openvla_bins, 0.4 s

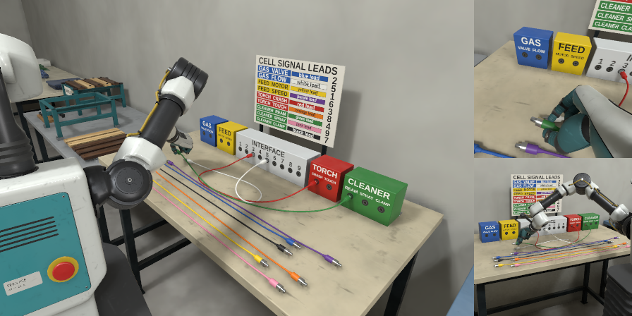R -245 -29 1303, -29 61 73, 82 -23 52, 4, tips 15 34 124, 16 60 125, 7 45 63, -10 43 56, -22 42 51. Base. Camera 587, 1 -91 -42

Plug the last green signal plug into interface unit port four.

189 111 119 131 193 163 0 128 128 128 128 128 128 128 128 129 128 128 129 128 128 129 128 128 128
